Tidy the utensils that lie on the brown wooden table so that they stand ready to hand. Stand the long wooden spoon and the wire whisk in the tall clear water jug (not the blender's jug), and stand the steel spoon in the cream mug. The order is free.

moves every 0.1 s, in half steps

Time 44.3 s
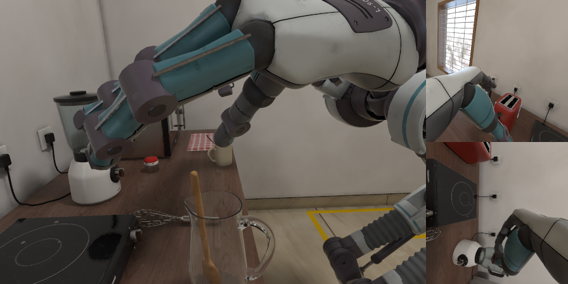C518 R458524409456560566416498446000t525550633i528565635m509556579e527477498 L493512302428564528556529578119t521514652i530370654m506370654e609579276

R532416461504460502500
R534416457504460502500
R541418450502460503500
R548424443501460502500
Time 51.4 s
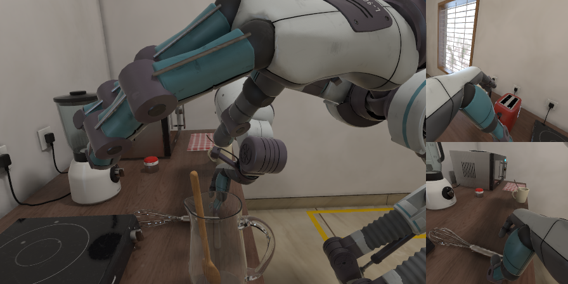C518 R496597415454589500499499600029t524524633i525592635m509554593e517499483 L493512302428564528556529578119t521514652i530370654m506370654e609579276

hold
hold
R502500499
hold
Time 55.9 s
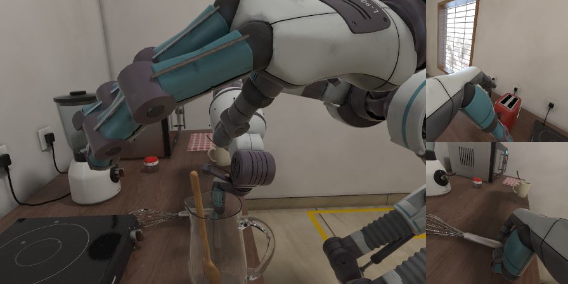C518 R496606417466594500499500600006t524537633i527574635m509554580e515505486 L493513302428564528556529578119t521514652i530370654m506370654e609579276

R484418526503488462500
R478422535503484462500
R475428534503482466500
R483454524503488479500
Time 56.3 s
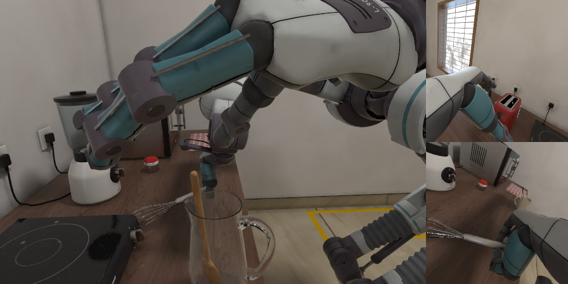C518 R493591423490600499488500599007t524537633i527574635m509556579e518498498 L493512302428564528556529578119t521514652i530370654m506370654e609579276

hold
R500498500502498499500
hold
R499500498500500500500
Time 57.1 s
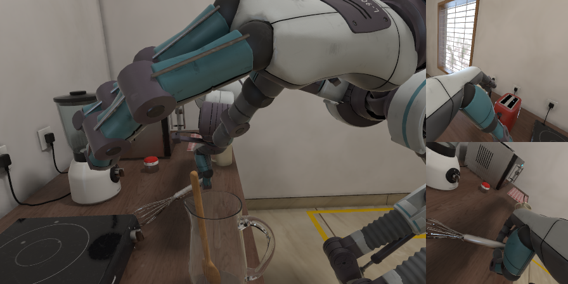C518 R491585426500600501482499598007t524537633i527574635m509556579e519496502 L493513302428564528556529578119t521514652i530370654m506370654e609579276

R461442539507474468500e514468524
R460448537510472472500e521448505
R457448532511470473500e521448498
R456450528510470476500e514464495
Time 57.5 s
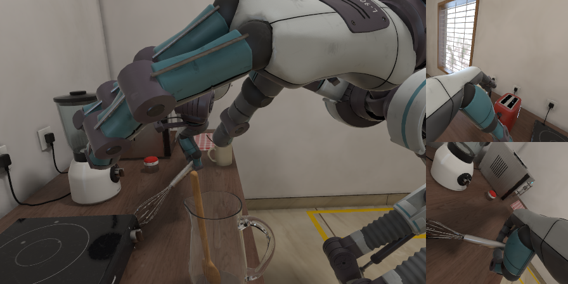C518 R484574434520598509463499593007t524537633i527574635m509556579e522488504 L493512302428564528556529578119t521514652i530370654m506370654e609579276

R454456524511468478500
R450462519513468479500
R450466515515466480500
R452468511515466480500
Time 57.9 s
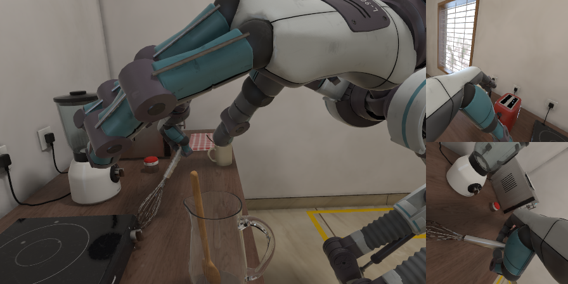C518 R475566439532592522444499583007t524537633i527574635m509556579e523485502 L493512302428564528556529578119t521514652i530370654m506370654e609579276

R455468509515466483500
R456470503514466485500
R458474495517464489500
R459478487517464489500
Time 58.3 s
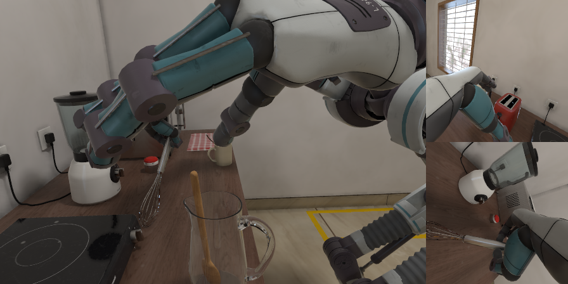C518 R466560441536584540426500567007t524537633i527574635m509556579e523484496 L493512302428564528556529578119t521514652i530370654m506370654e609579276

R462480483518464490500
R462480483518464490500
R464482483518462490500
R469484480516462491500
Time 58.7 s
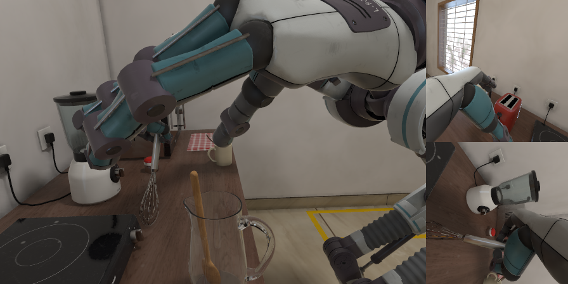C518 R458555438530576558412500547007t524537633i527573635m509556579e523483488 L493512302428564528556529578119t521514652i530370654m506370654e609579276

R478488474518462495500t502506499i501495498
R485490467518462498500e503496476
R488492462518462498500e505494479
R490492464516462499500
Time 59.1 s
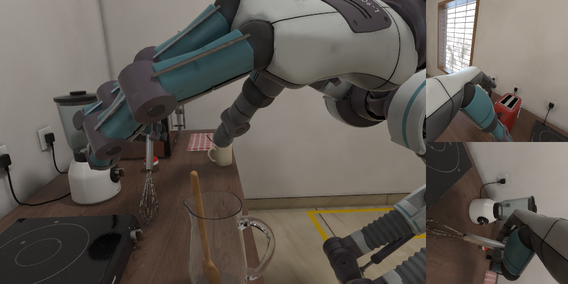C518 R453553433516566573403499523007t525537633i527574636m509556579e524482483 L493513302428564528556529578119t521514652i530370654m506370654e609579276

R492492464518462498500
R495488465516462499500
R497480463514462500500e506488498
R506464462513460501500e510480510
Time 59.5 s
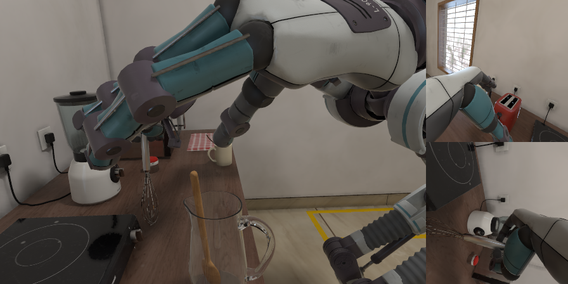C518 R451549426497557582400499496007t525537634i527574636m509556579e526479479 L493513302428564528556529578119t521514652i530370654m506370654e609579276

R516446460510460500500e508480529
R525428459506460501500e508478540
R531418460504460502500e502490552
R532416459502458503500e508482550
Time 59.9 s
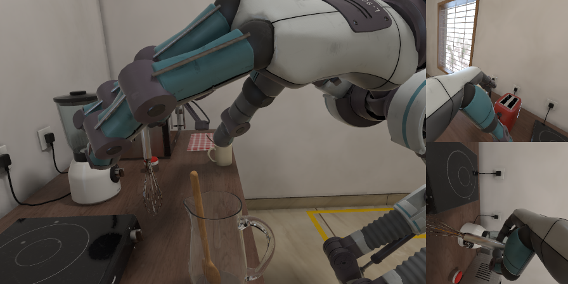C518 R453538418476553582404499472007t525537634i527574636m509556579e527475486 L493512302428564528556529578119t521514652i530370654m506370654e609579276

R532414459502460503500e508484548
R532412459504460502500e507488546
R534412457504460502500e508488543
R532410459504460502500e503498544
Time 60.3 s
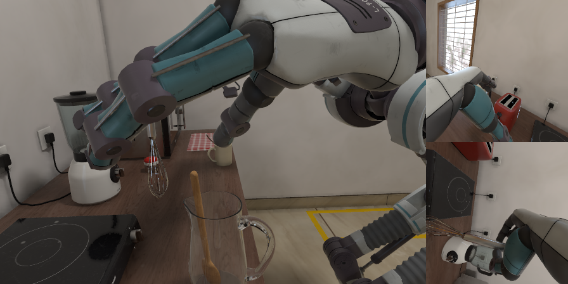C518 R459521409452550572416498446007t525537634i527574636m509556579e529472495 L493512302428564528556529578119t521514652i530370654m506370654e609579276

R532412461502460503500e504498541
R536416456504460502500
R540416448502458503500
R552424435504460502500
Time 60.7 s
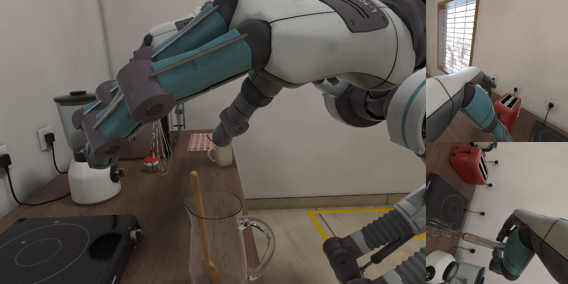C518 R466501398431547555437499422007t525537634i527574636m509556579e531469502 L493512302428564528556529578119t521514652i530370654m506370654e609579276

R560436428501464502500 L502500499
R566452419501470502500
R571470415501476502500
R576486409502482499500
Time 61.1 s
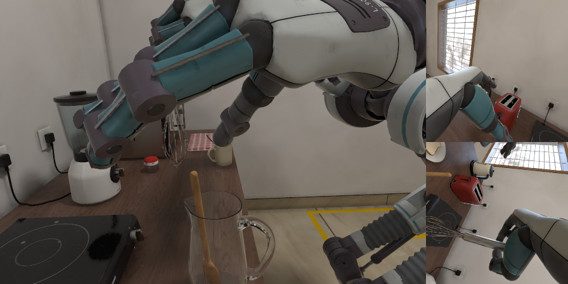C518 R478491382420545540455499411007t525537634i527574636m509556579e534464498 L493512303428564528556529578119t521514652i530370654m506370654e609579276

R578496408502486499500
R577504411500488500500
R573508416500490500500
R562508431500494500500
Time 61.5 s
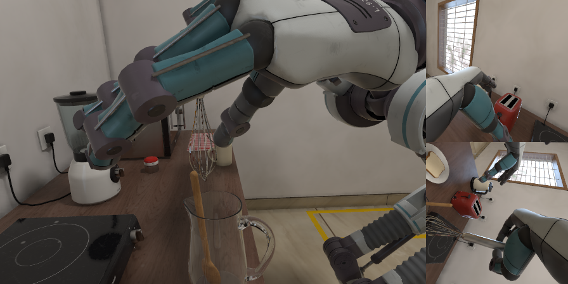C518 R493491364417544533463500407007t525537634i527574636m509556579e536461484 L493512302428564528556529578119t521514652i530370654m506370654e609579276

R544506448500496500500
R526502470
hold
hold
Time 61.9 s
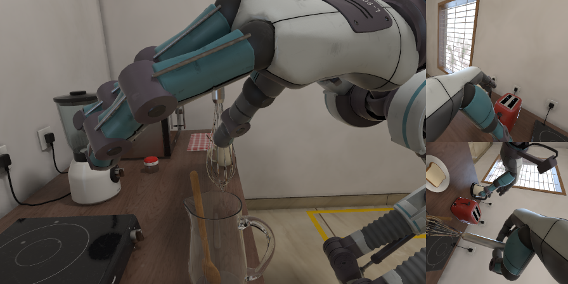C518 R499492356416544532465500406007t525537634i527574636m509556579e538460476 L493512302428564528556529578119t521514652i530370654m506370654e609579276

hold
R500500500
R500504500
R492518503
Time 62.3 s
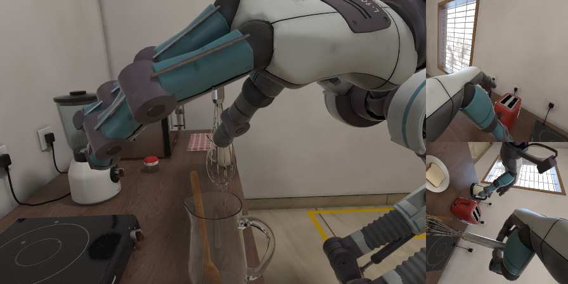C518 R499492357416544531465500406007t525537634i527574636m509556579e538460477 L493512302428564528556529578119t521514652i530370654m506370654e609579276

R482536510
R481562511
R486580507
R494592502e472540495
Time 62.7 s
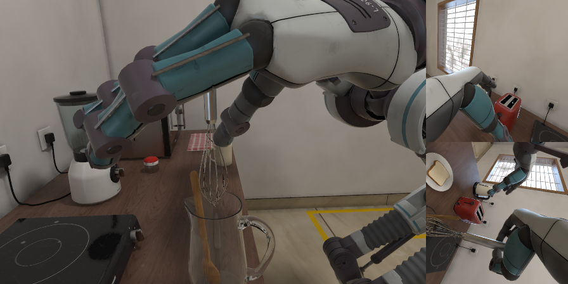C518 R496503358416545531465500406007t525537634i527574636m509556579e534465478 L493512302428564528556529578119t521514652i530370654m506370654e609579276

R500594500e470548491
R503598501e456576489
R506598501501500502500e457580486
R507598503
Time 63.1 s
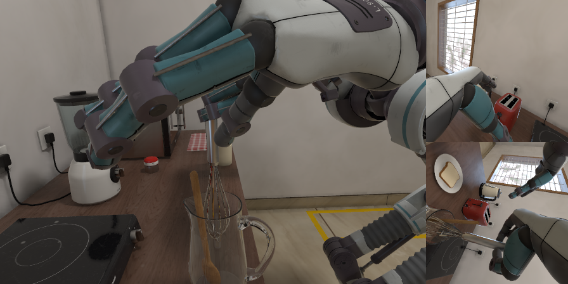C518 R496522358416544531465500406007t525537634i527574636m509556579e527478476 L493512302428564528556529578119t521514652i530370654m506370654e609579276

R509594503
R512590504499500503500e478552486
R514582503e469578487
R511570502499500503500e474572486
